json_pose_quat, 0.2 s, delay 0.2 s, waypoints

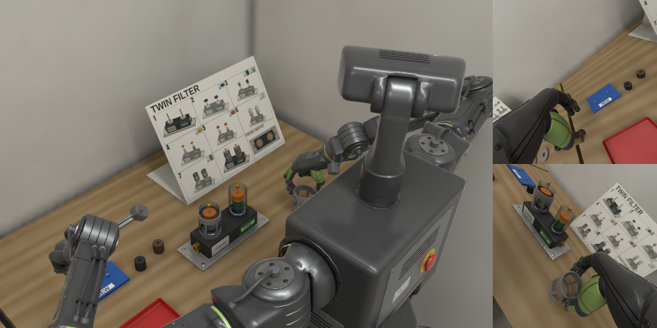R 363 -286 911, 1 0 -100, 93 36 1, 50, tips 16 13 124, 24 78 126, 6 77 125, -10 42 57, -22 41 51. L 443 315 1024, 0 0 -100, -100 1 0, 35, tips 15 -22 124, 24 -72 125, 7 -72 126, -10 -40 66, -21 -39 60. Base. Camera -261 610 1862, 53 -57 -62, -73 -69 1
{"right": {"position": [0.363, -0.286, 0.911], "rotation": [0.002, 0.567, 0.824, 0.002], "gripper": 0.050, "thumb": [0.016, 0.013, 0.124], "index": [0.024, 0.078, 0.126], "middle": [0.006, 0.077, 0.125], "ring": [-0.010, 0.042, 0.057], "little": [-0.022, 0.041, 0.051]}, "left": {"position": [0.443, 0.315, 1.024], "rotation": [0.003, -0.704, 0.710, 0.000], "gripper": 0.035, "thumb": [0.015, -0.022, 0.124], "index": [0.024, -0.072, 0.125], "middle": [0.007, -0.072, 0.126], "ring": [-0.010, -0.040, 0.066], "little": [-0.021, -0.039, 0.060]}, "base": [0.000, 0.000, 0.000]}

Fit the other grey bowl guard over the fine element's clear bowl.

{"right": {"position": [0.392, -0.241, 0.979], "rotation": [0.001, 0.568, 0.823, 0.002], "gripper": 0.035, "thumb": [0.017, 0.030, 0.122], "index": [0.023, 0.070, 0.125], "middle": [0.006, 0.069, 0.123], "ring": [-0.009, 0.041, 0.057], "little": [-0.022, 0.042, 0.051]}, "left": {"rotation": [0.000, -0.707, 0.707, -0.002], "gripper": 0.036, "thumb": [0.015, -0.021, 0.124], "ring": [-0.010, -0.040, 0.065], "little": [-0.021, -0.039, 0.059]}}
